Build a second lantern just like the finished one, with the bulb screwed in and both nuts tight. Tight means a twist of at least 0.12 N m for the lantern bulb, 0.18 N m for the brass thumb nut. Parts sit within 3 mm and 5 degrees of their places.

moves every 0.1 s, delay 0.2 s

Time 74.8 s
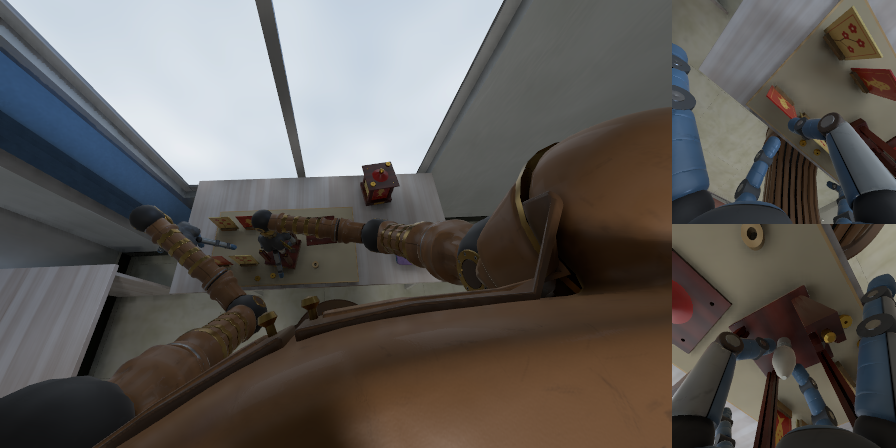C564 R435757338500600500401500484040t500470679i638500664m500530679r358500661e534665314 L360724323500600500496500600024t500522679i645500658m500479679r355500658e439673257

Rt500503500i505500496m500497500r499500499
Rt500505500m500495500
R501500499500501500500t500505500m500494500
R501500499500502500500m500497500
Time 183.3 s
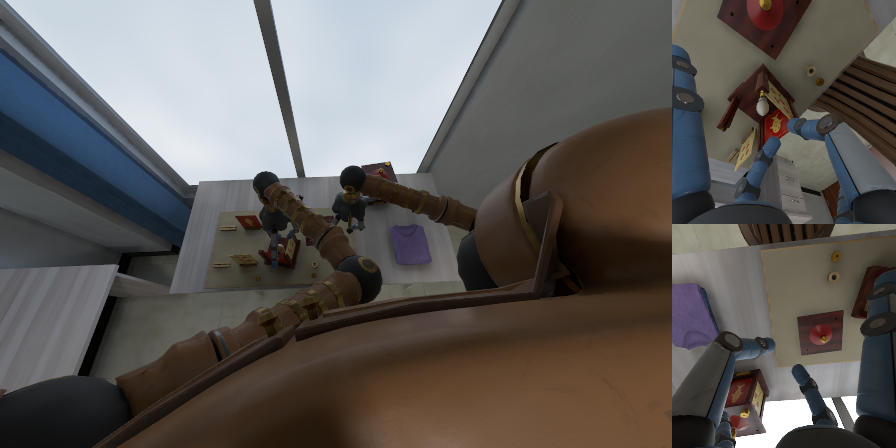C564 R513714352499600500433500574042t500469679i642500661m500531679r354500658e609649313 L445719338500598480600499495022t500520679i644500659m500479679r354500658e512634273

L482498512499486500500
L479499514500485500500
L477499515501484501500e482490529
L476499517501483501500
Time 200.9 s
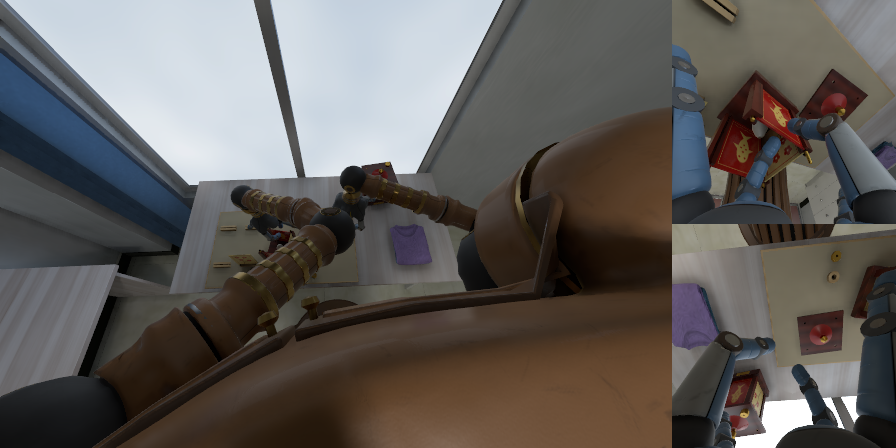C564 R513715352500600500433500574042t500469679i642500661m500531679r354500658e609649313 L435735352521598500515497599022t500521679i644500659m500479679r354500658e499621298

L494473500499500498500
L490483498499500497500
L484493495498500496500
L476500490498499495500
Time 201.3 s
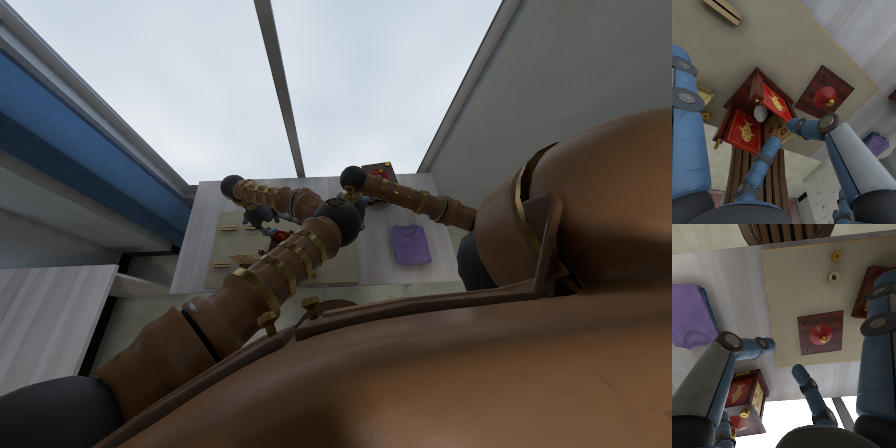C564 R513715352499600500433500574042t500469679i642500661m500531679r354500658e609649313 L433722352523597499515497599022t500521679i644500659m500479679r354500657e499616302

L468502485499497494500
L462502482499496494500
L458502479499497494500
L457502477499497493500
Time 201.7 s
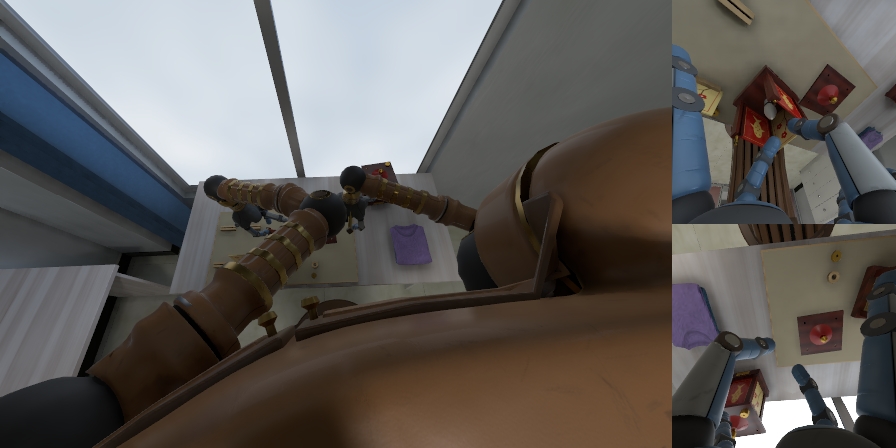C564 R513715352499600500433500574042t500469679i642500661m500531679r354500658e609649313 L422721347531595498512498599022t500521679i644500659m500479679r354500657e487618308

L459501476499496493500e455506515
L461503477499496494500e457506512
L463508477500495495500e458509507
L465514476500495496500e457512503
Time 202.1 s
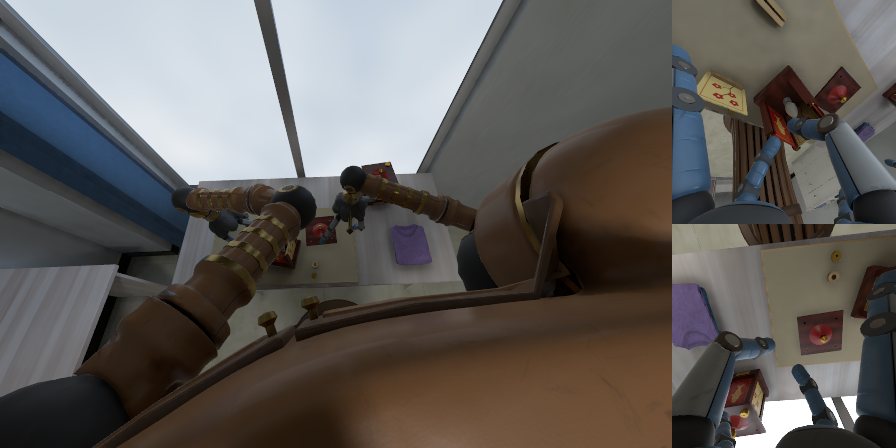C564 R513714352499600500433500574042t500469679i642500661m500531679r354500658e610649313 L405722338540591498506499600022t500521679i644500659m500479679r354500657e468621314

L467520477500495496500
L472524479499495496500
L478524484500496497500
L486523490
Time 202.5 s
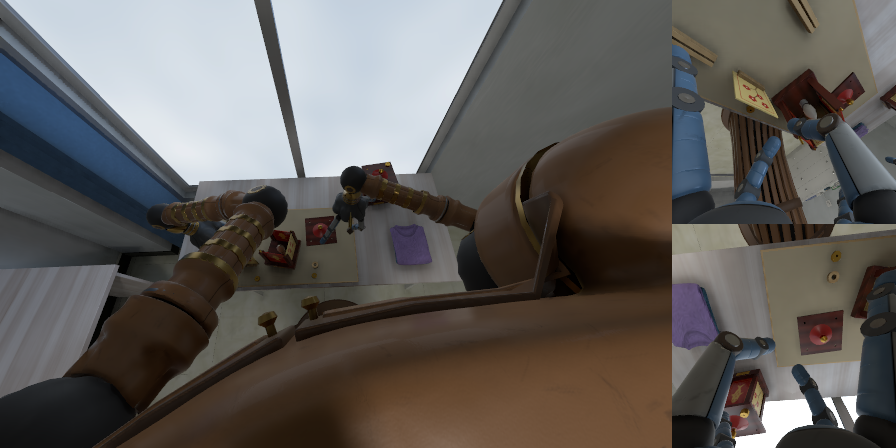C564 R513715352499600500433500574042t500469679i642500661m500531679r354500658e610649313 L391728330546589500500500600022t500521679i644500659m500479679r354500657e454626315

L495523495
L500522498500499501500
L501521498
L500519498
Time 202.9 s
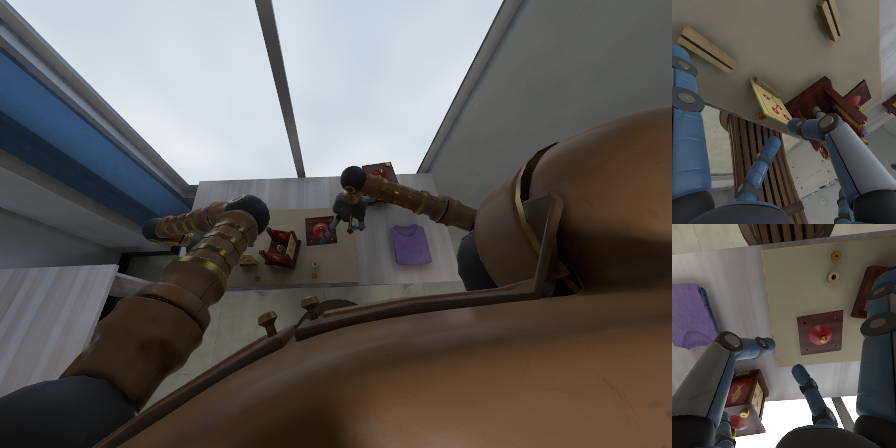C564 R514715352500600500433500574042t500469679i642500661m500531679r354500658e611649313 L386739325549587502497500600022t500521679i644500659m500479679r354500657e444632312

L499514499
L499508500
hold
L500500498
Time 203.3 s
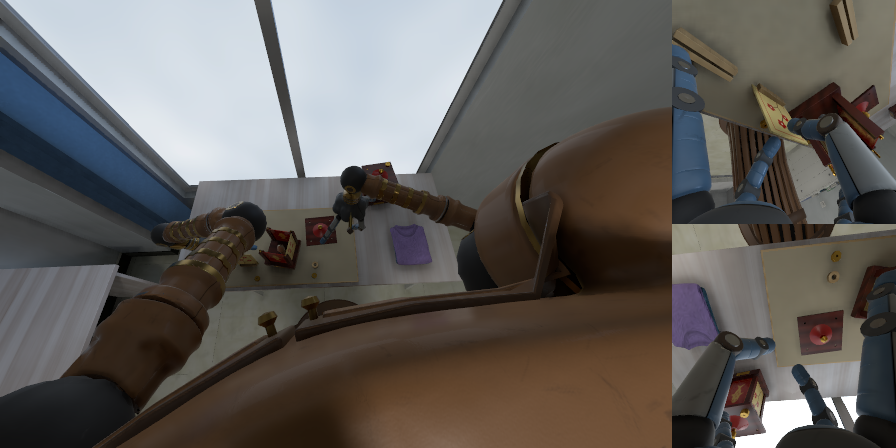C564 R513715352499600500433500574042t500469679i642500661m500531679r354500658e610649313 L386748325549587502496500600022t500521679i644500659m500479679r354500657e441635310

hold
hold
Lt500495500i502500498m500505500
hold
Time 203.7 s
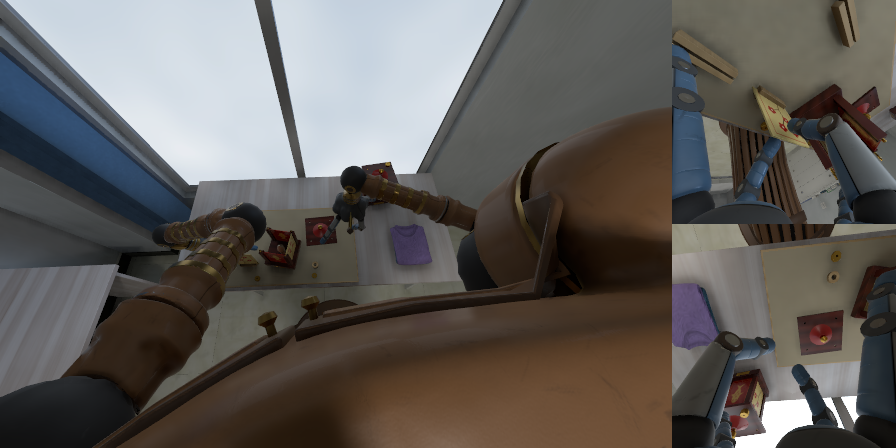C564 R513715352500600500433500574042t500469679i642500661m500531679r354500658e610649313 L386749325548588502496500600022t500521679i644500659m500479679r354500657e441635309

Lt500495500m500505500
Lt500495500m500505500
Lt500495500m500505500
Lt500495500m500505500
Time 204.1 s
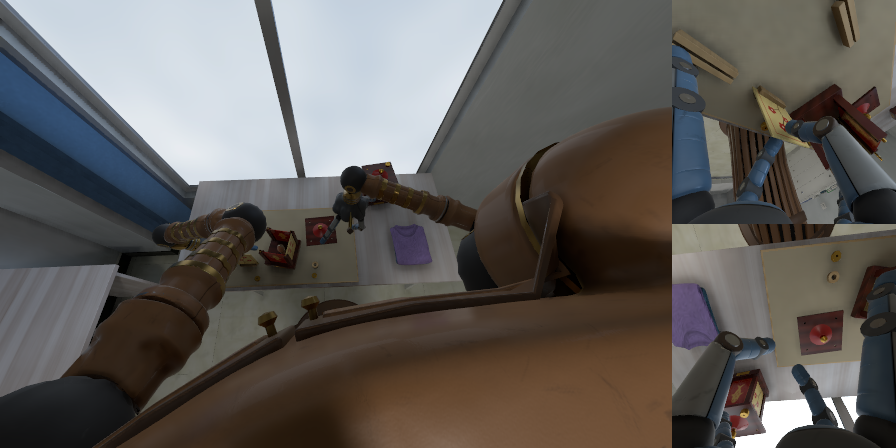C564 R513715352500600500433500574042t500469679i642500661m500531679r354500658e610649313 L386749325548588502496500600012t500515679i643500660m500484679r354500657e441635309

Lt500495500m500506500
Lt500495500m500506500
L499500499t500498500m500502499
Lt500495496i501500499m500510494r503500503
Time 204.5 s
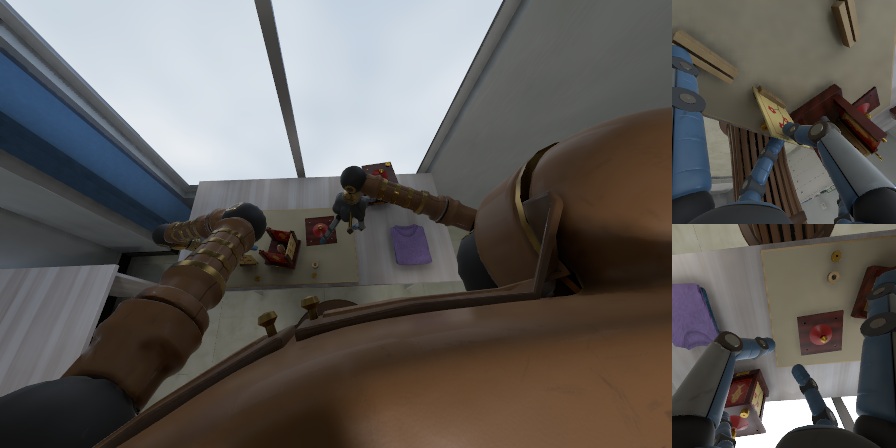C564 R513715352500600500433500574042t500469679i642500661m500531679r354500658e610649313 L386748325548588502496500600002t500510679i643500660m500489679r354500657e441635309

Lt500489492i497500502m500518488r506500505
Lt500486490i493500505m500523484r508500506
Li492500506m500521485r508500506
Lt500486492i495500504m500521486r508500506
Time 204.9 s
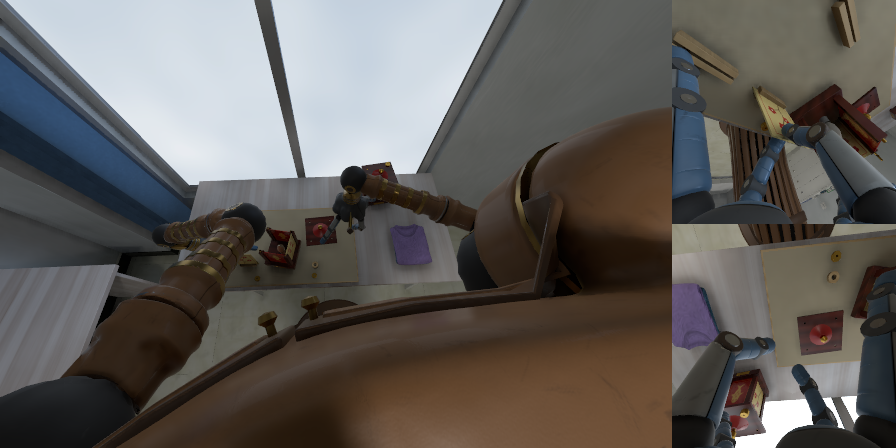C564 R513715352500600500433500574042t500469679i642500661m500531679r354500658e610649313 L385749325548588502496500600000t500508678i639500663m500491679r358500661e441636309

Lt500486491i498500501r508500505
Lr508500505
Li499500500r508500505
Li495500503r507500504
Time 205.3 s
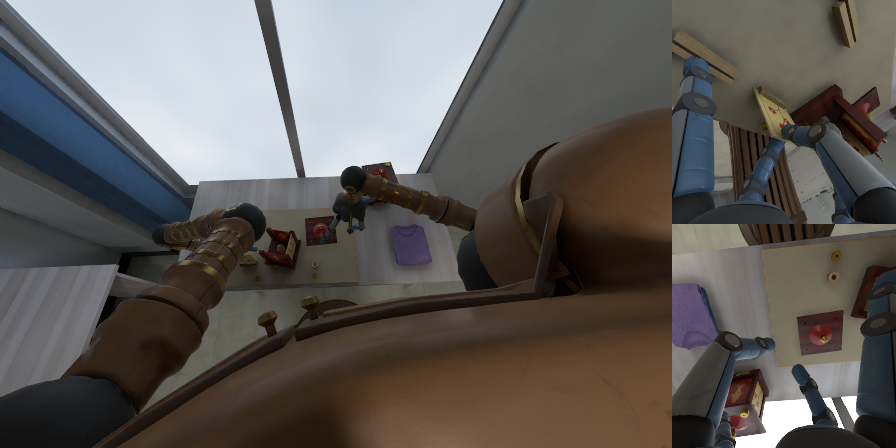C564 R513715352500600500433500574042t500469679i642500661m500531679r354500658e610649313 L385749325548588502496500600000t500508678i630500670m500491678r368500668e441636309

Li493500504r507500504
Li493500504r507500504
hold
L500498499i496500502r506500503
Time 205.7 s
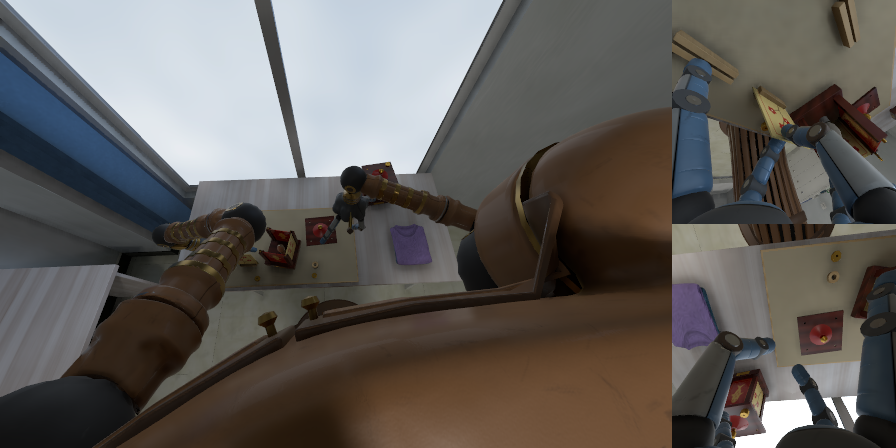C564 R513715352500600500433500574042t500469679i642500661m500531679r354500658e610649313 L385749325548588502496500600000t500508678i625500673m500491678r376500672e441635309

L500495499i496500502r506500503
L500491498
L500487498
L500482499
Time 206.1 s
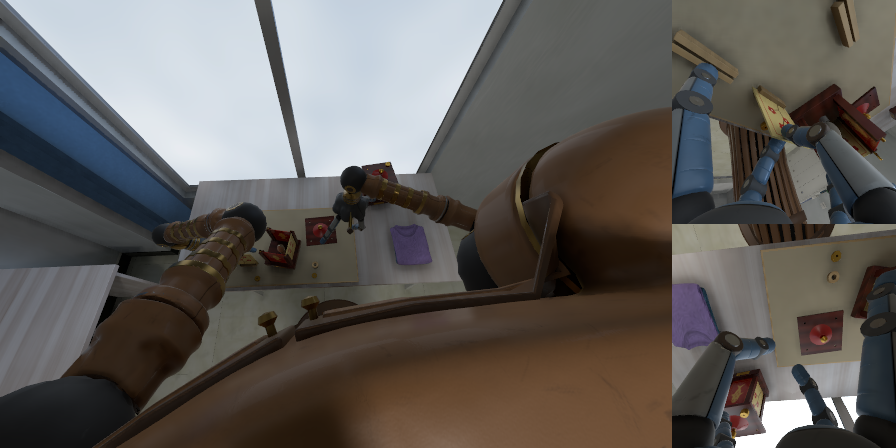C564 R513715352500600500433500574042t500469679i642500661m500531679r354500658e610649313 L386748325548588502496500600000t500508678i621500675m500491678r382500676e441635309

L499476500500501500500i498500501
L499469501
L499464500500502499500e506484511
L500460499500503499500
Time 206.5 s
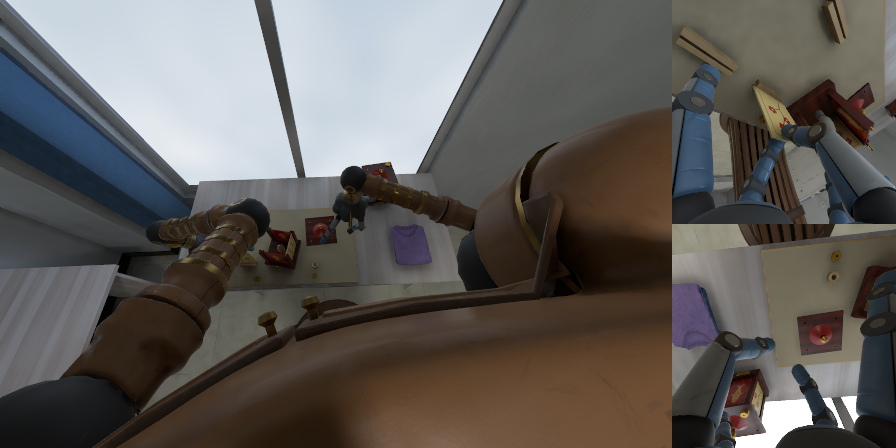C564 R513715352500600500433500574042t500469679i642500661m500531679r354500658e610649313 L385738325548588502496500600000t500508678i619500676m500491678r385500677e446631312

L501457499499503499500e507481511
L501459500499503499500e503470517
L500464500500504499500e497462521
L500470500500505499500e496467517
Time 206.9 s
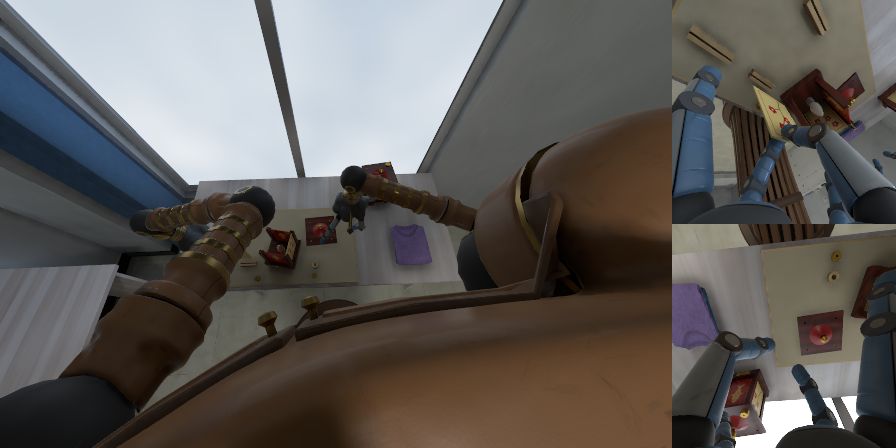C564 R513715352500600500433500574042t500469679i642500661m500531679r354500658e610649313 L386723325548588501499500600000t500508678i618500677m500491678r385500677e449625316

L501475502499507499500e498474512
L502481503499509500500e498477510
L504484505499511500500e502482507
L507485507499513499500e506490503
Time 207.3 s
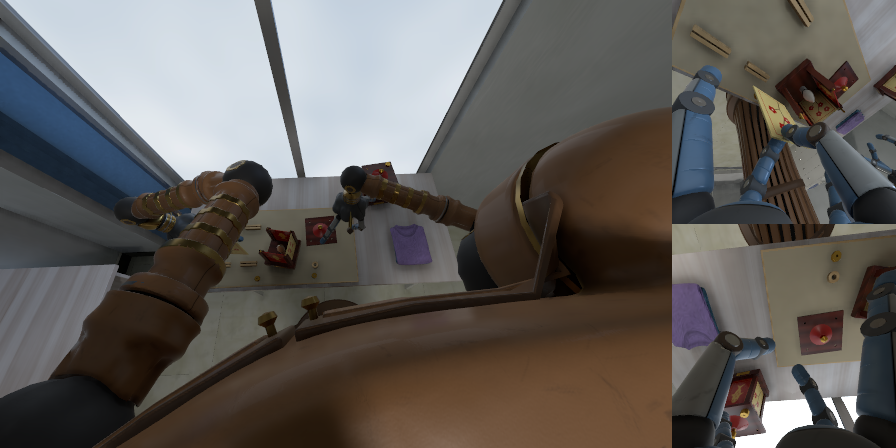C564 R513715352500600500433500574042t500469679i642500661m500531679r354500658e610649313 L386708326548588497508499600000t500508678i618500677m500491678r385500677e450608324

L509486509500515499500
L509487510500517500500e511494501
L509489510500517500500e509487503
L510490510500517500500e509487503
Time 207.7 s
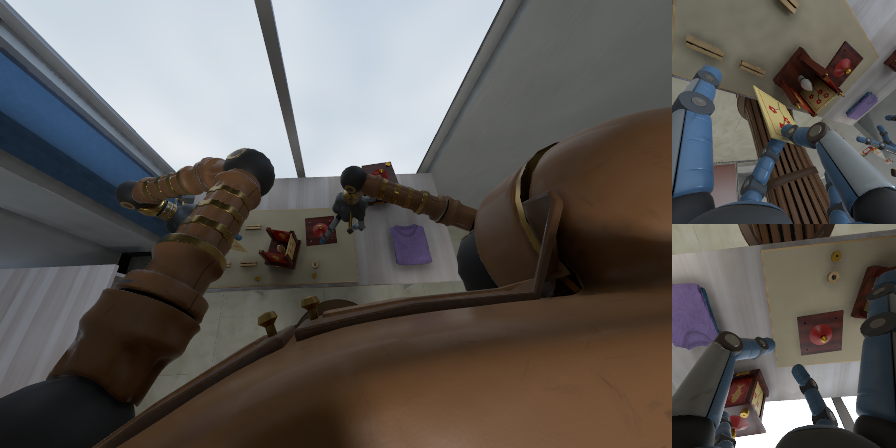C564 R513715352500600500433500574042t500469679i642500661m500531679r354500658e610649313 L389702329547588488525500597000t500508678i618500677m500491678r385500677e453605325

L511492510500517500500e512494500
L512494510500517500500e513499498
L512494510500517499500
L512496510500517499500
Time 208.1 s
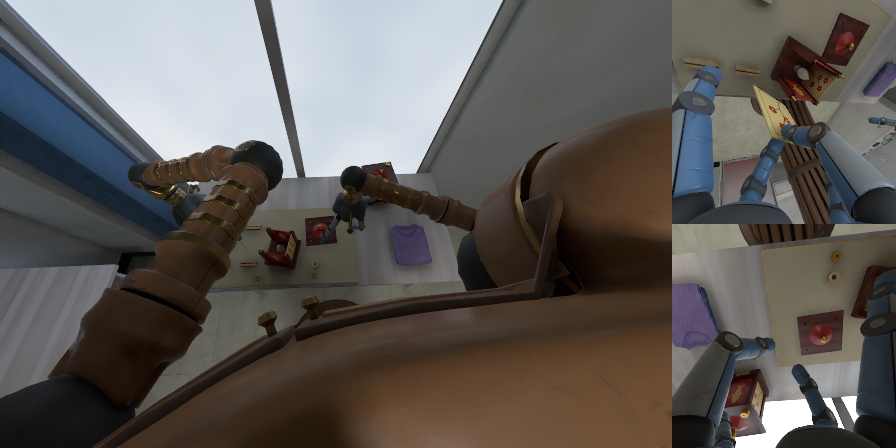C564 R513715352500600500433500574042t500469679i642500661m500531679r354500658e610649313 L393698334542588476550500587000t500508678i618500677m500491678r385500677e459600326

L512498509500517500500
L511498508500517500500
L512499507501516500500
L514500506501516500500
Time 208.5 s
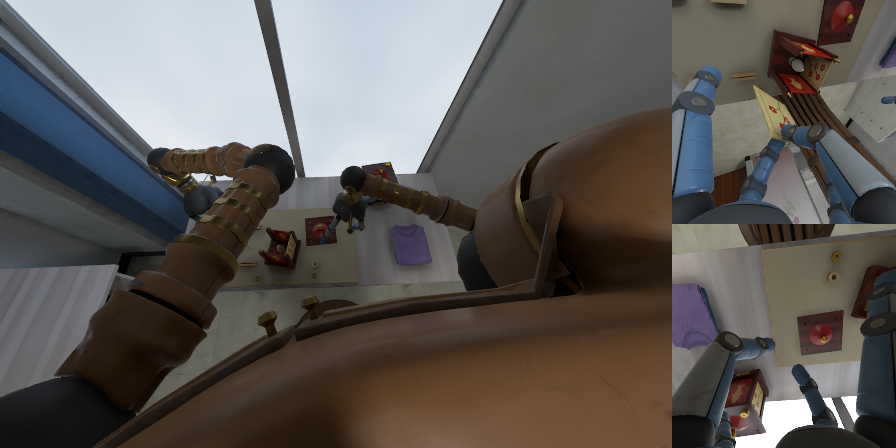C564 R513715352500600500433500574042t500469679i642500661m500531679r354500658e610649313 L399697339534587466571500570000t500508678i618500677m500491678r385500677e465602324

L514500505500517499500e515503494
L514500505500517499500e513502495
L514500504500517500500e516503493
L515501504500517500500e517504492
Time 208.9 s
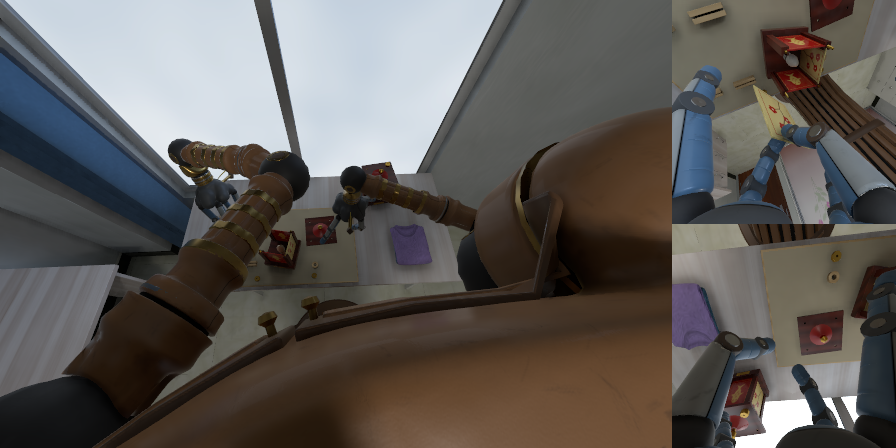C564 R513715352500600500433500574042t500469679i642500661m500531679r354500658e610649313 L405697342524587458588499547000t500508678i618500677m500491678r385500677e475603320

L515501503500517500500
L515500503500517500500
L515500504500517500500
L514501503500516499500
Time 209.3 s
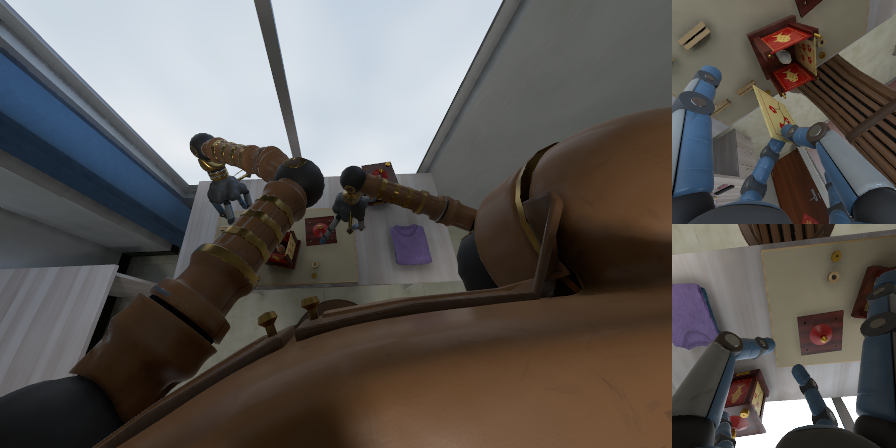C564 R513714352500600500433500574042t500469679i642500661m500531679r354500658e610649313 L411697344513587453597499525000t500508678i618500677m500491678r385500677e481605317

L514501502500515499500
L512501501500513500500
L509500500500510500500e510501494
L506501499500507499500e505499497
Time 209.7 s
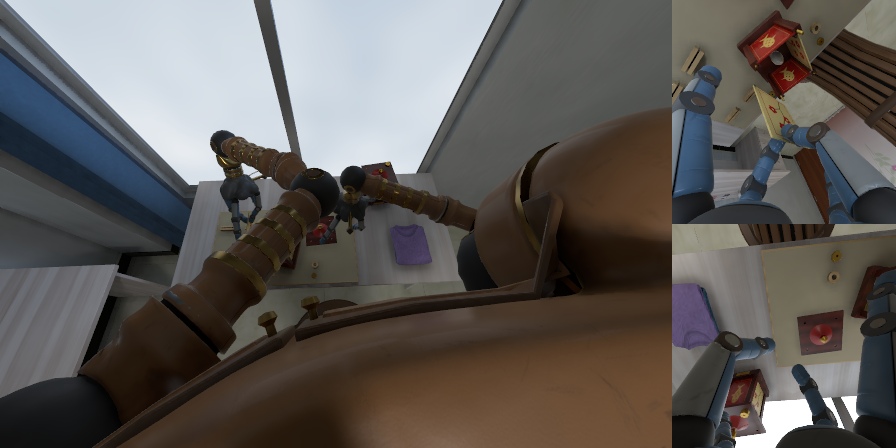C564 R513714352500600500433500574042t500469679i642500661m500531679r354500658e609649313 L417698346502587451600498501000t500508678i618500677m500491678r385500677e489607312

L504502499501505499500
L503503499500504500500
L503503499500503500500
L502503499500502500500
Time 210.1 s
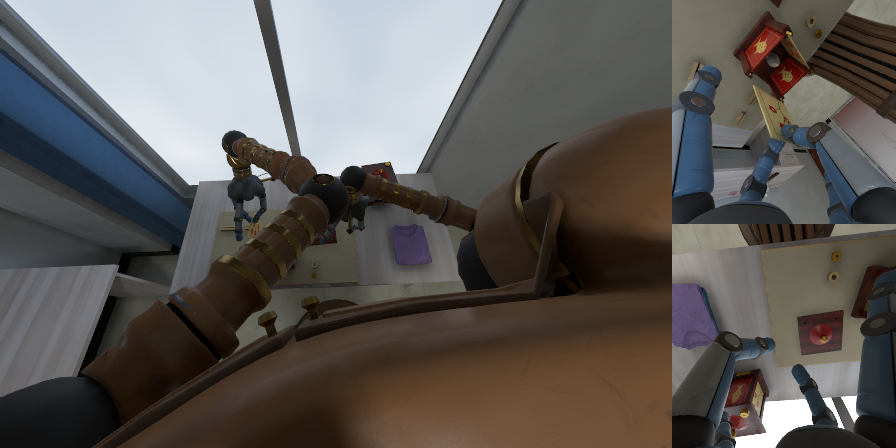C564 R513715352500600500433500574042t500469679i642500661m500531679r354500658e609649313 L420699346497588452599497488000t500508678i618500677m500491678r385500677e493608309

L501503498500501500500
L501502498500501500500
L500500499
hold
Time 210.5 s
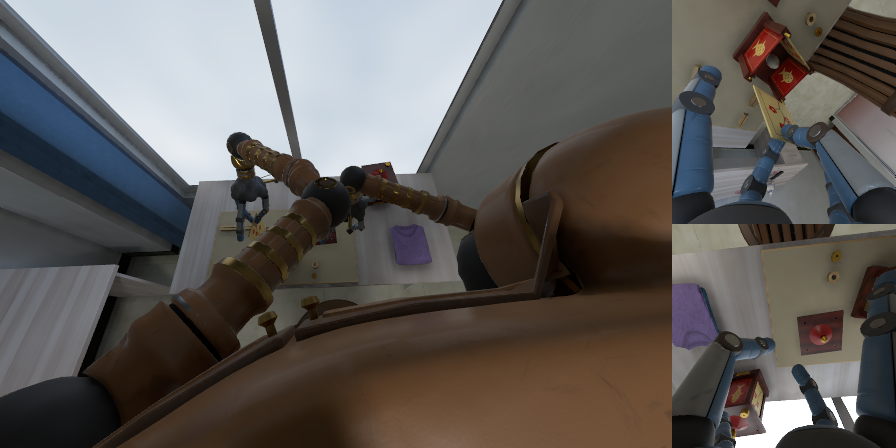C564 R513715352500600500433500574042t500469679i642500661m500531679r354500658e609649313 L421700346495587451599498485000t500508678i618500677m500491678r385500677e494609308

hold
hold
L499500498
L499501497501501500500
L499502496
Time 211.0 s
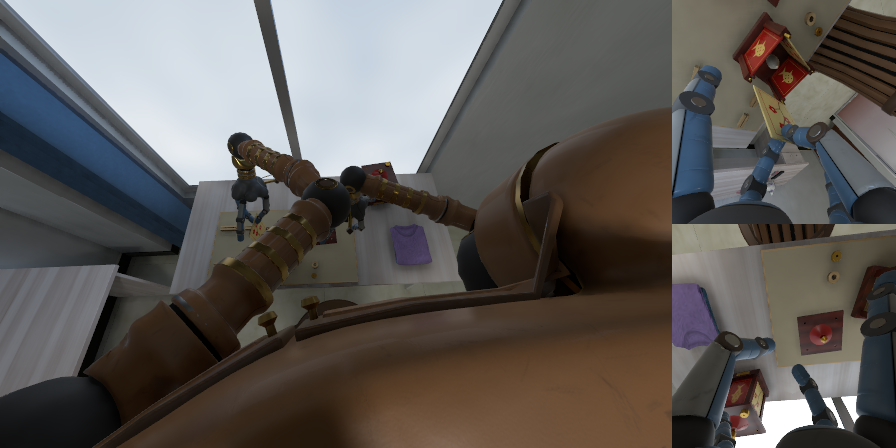C564 R513715352500600500433500574042t500469679i642500661m500531679r354500658e609649313 L421700347494587452599498484000t500508678i618500677m500491678r385500677e494609308

L500503497
L499504498500501500500
L499504498
L499504498m501521486
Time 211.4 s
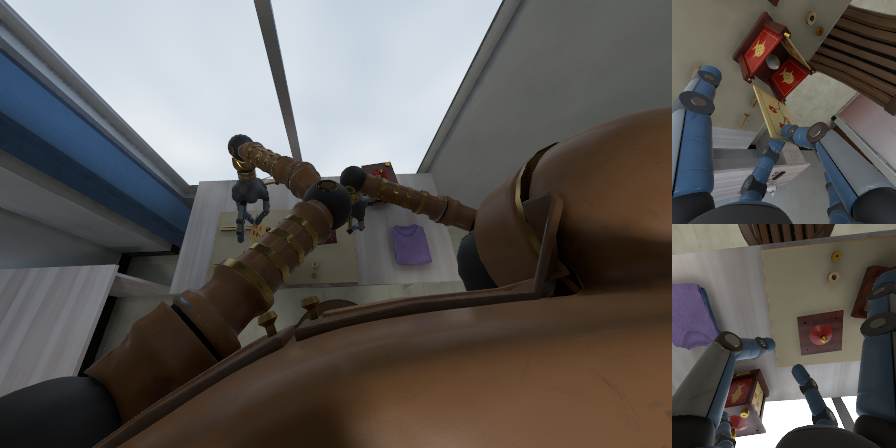C564 R513715352499600500433500574042t500469679i642500661m500531679r354500658e609649313 L421702346494588452598498483000t500508678i618500677m500491678r385500677e495610307

L499505499
L499505499
L500505499
L500505499
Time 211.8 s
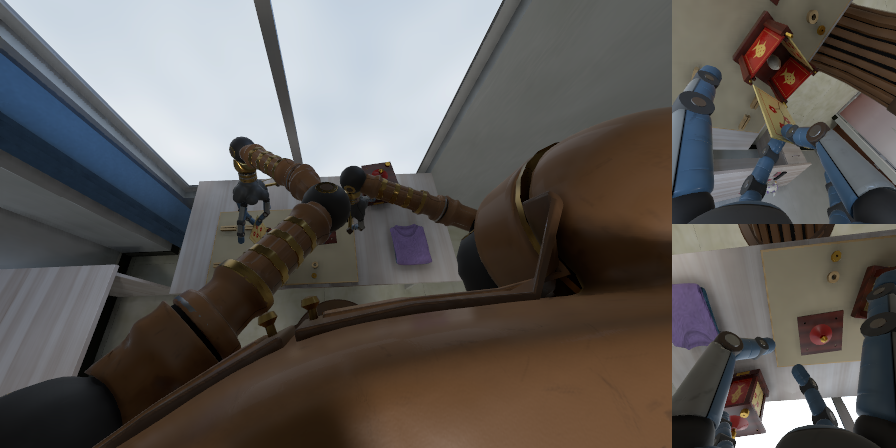C564 R513715352500600500433500574042t500469679i642500661m500531679r354500658e609649313 L421704346494588452598498483000t500508678i618500677m500491678r385500677e494612307

L500505498
L499503497
L499501497
L499501498
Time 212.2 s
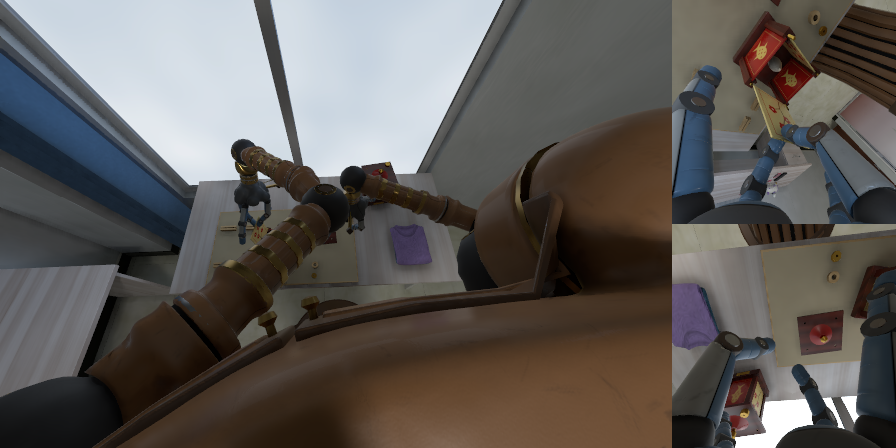C564 R513715352500600500433500574042t500469679i642500661m500531679r354500658e609649313 L421707346493588452598498482000t500508678i618500677m500491678r385500677e494613307

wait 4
L500499499
hold
L500500499
L500501499
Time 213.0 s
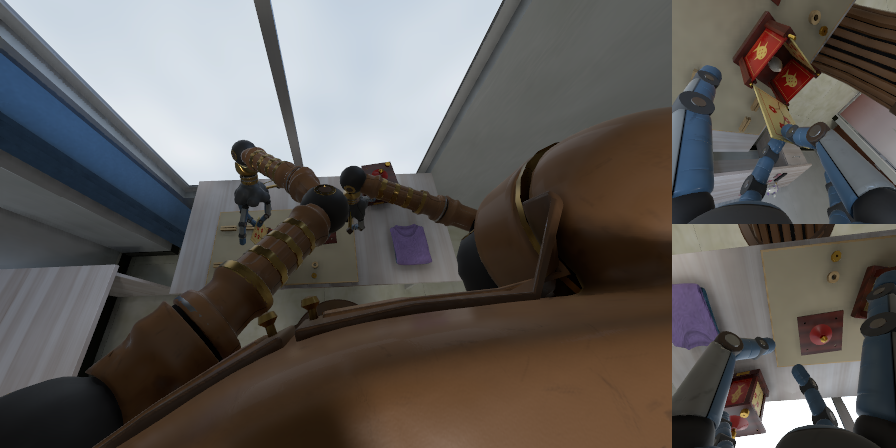C564 R513715352500600500433500574042t500469679i642500661m500531679r354500658e609649313 L421707346494588452598498482000t500508678i618500677m500491678r385500677e493613307

hold
L499502498
L499503498
L499503499
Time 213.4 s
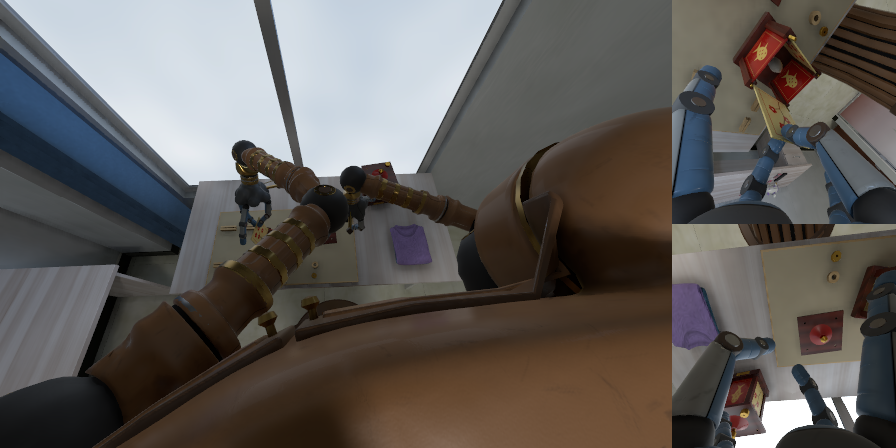C564 R513715352500600500433500574042t500469679i642500661m500531679r354500658e609649313 L421708346494588452598498482000t500508678i618500677m500491678r385500677e493613307

L499503499e496499503
L500504499e497499502
L500505499
L499504498
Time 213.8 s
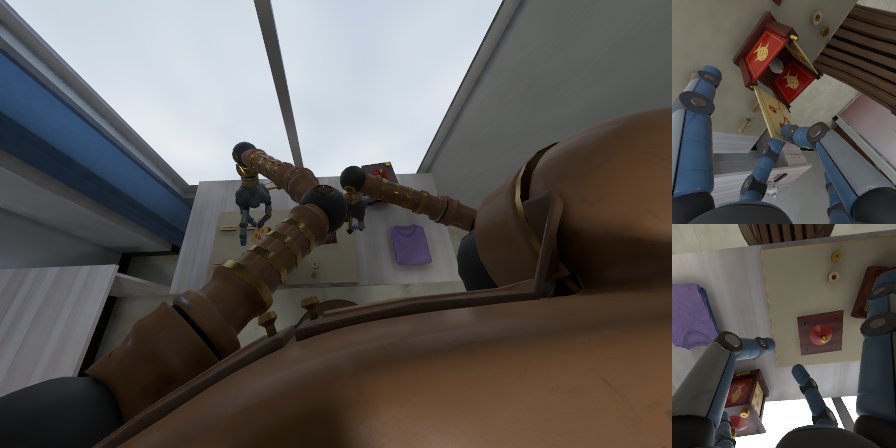C564 R513715352500600500433500574042t500469679i642500661m500531679r354500658e609649313 L421710346494588452598498483000t500508678i618500677m500491678r385500677e493614307

hold
hold
hold
L500503499
L499507499
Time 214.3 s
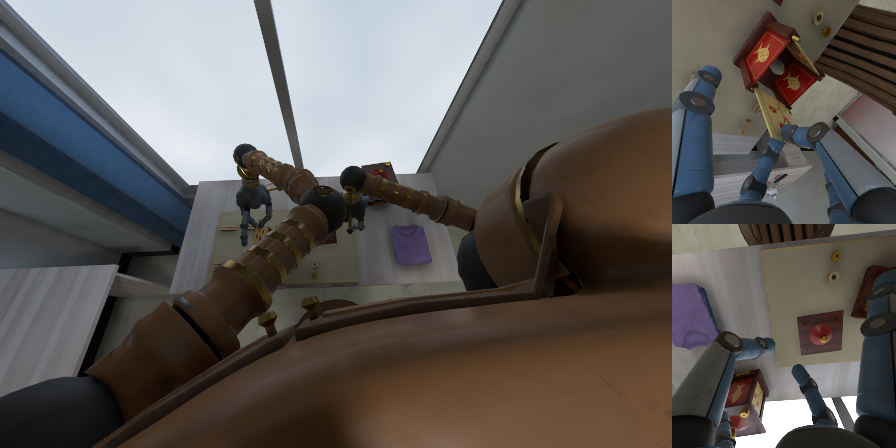C564 R513715352500600500433500574042t500469679i642500661m500531679r354500658e609649313 L421711346494588452598498483000t500508678i618500677m500491678r385500677e492614307

L499511498
L500514498
L500517498
L499519497
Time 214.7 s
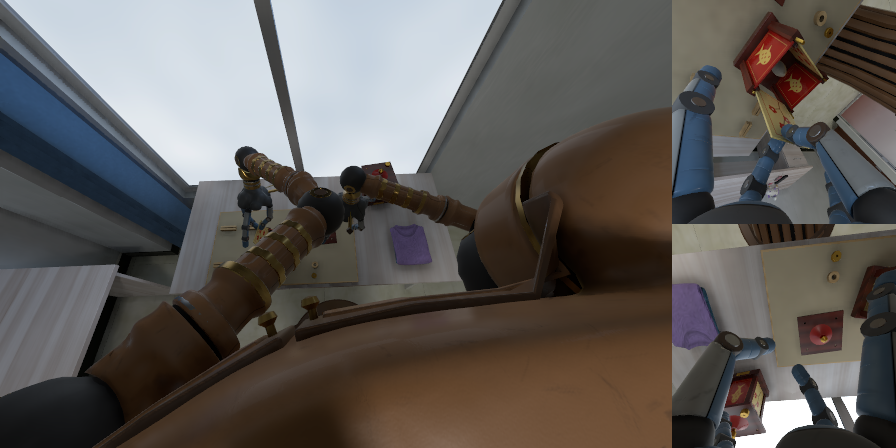C564 R513715352500600500433500574042t500469679i642500661m500531679r354500658e609649313 L421715346494588452598498482000t500508678i618500677m500491678r385500677e491616307

L499520498e490507502
L499520499
L499520499
L499520498
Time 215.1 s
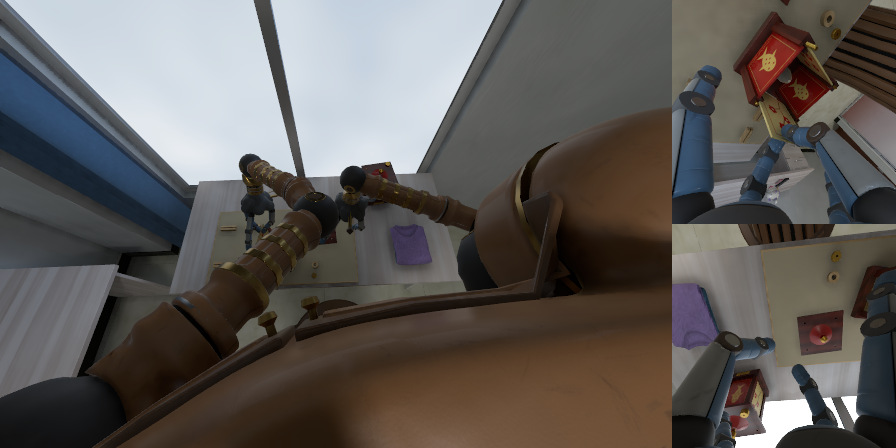C564 R513714352499600500433500574042t500469679i642500661m500531679r354500658e609649313 L421724346494587452598498483000t500508678i618500677m500491678r385500677e487620306

L499518498
L499516498
L500514498
L500512499
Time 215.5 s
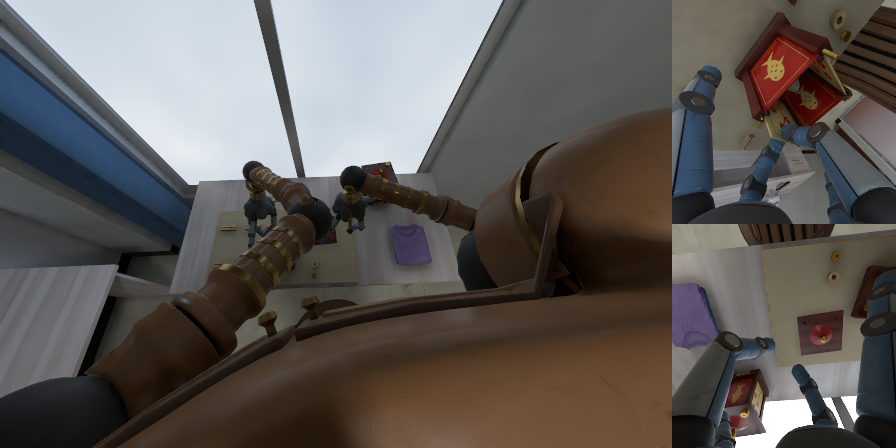C564 R513714352500600500433500574042t500469679i642500661m500531679r354500658e609649313 L421732346493587452598498483000t500508678i618500677m500491678r385500677e484624306

L500510500
L500507500
hold
L499500499
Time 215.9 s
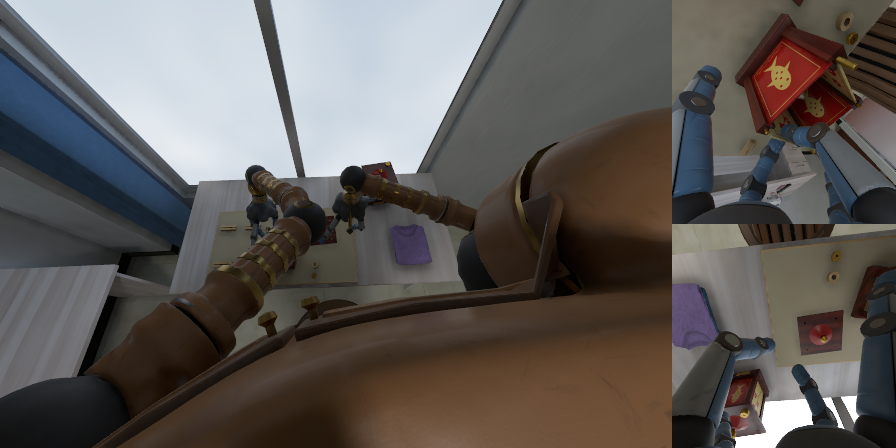C564 R513714352499600500433500574042t500469679i642500661m500531679r354500658e610649313 L421738346493587452598498482000t500508678i618500677m500491678r385500677e481627305

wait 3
L500500499
L500502498
L500502498e496498503
L500501499
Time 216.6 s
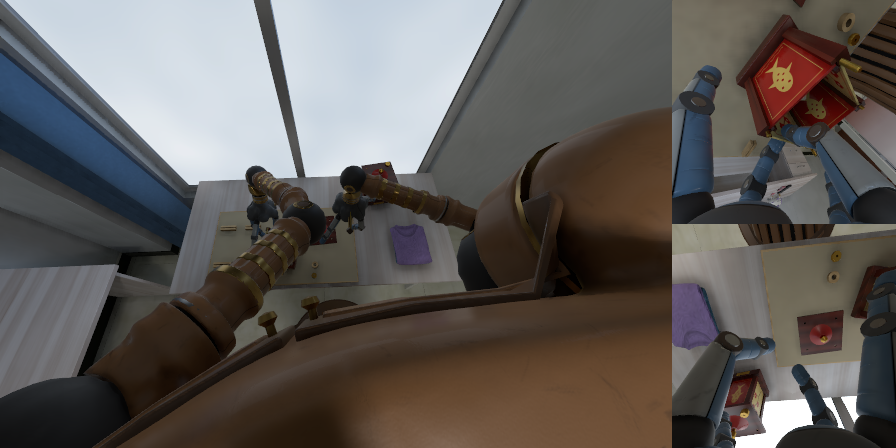C564 R513714352500600500433500574042t500469679i642500661m500531679r354500658e609649313 L421738346494588452598498483000t500508678i618500677m500491678r385500677e480627305

L500501500
L499502499
L499501499
L500501499
